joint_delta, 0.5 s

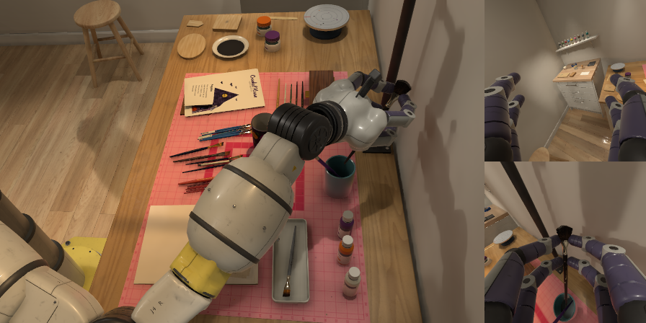R joints 46 57 -29 90 57 -46 112, 990 -624 310, 89 15 -43, 7 -98 -19, 15, tips 29 -21 234, 29 20 234, -29 16 234, -29 -16 234. L joints 7 54 65 130 -101 86 -109, 507 750 630, 99 -7 -14, -12 -91 -41, 202, tips 29 117 235, 29 -117 234, -29 -117 234, -29 117 234. Torso joints 620. Camera 376 -1075 992, 28 58 -77, 84 -53 -9

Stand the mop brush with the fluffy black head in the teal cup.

R462502500511481524502485t500508497i500489496m500488495r500512495
